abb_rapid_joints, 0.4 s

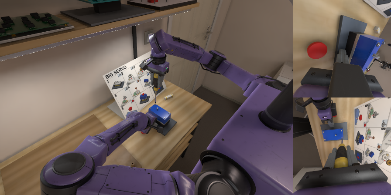R joints 92 16 112 86 -29 -148 -151, 485 -19 1108, 0 0 -100, 98 20 0, 30. L joints 107 48 51 121 -66 -29 68, 418 46 889, 7 -63 -77, 8 -77 64, 0. Torso joints 750. Base. Camera 108 388 1523, 54 -49 -68, -67 -75 1
T_ROB_R: MoveAbsJ [91.9,16.1,112.1,86.3,-29.2,-148.3,-150.7], vmax, fine, tool0;
T_ROB_R: g_MoveTo 29.7;
T_ROB_L: MoveAbsJ [106.6,47.9,51.4,121.2,-66.5,-28.6,68.4], vmax, fine, tool0;
T_ROB_L: g_MoveTo 0.0;
Set_torso [750.4];
Set_base [0.0,0.0,0.0];

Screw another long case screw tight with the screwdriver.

T_ROB_R: MoveAbsJ [93.2,17.5,108.5,87.3,-32.7,-141.6,-138.6], vmax, fine, tool0;
T_ROB_R: g_MoveTo 20.4;
T_ROB_L: MoveAbsJ [106.3,47.4,51.2,120.8,-66.7,-28.4,68.5], vmax, fine, tool0;
Set_base [0.0,0.1,0.0];
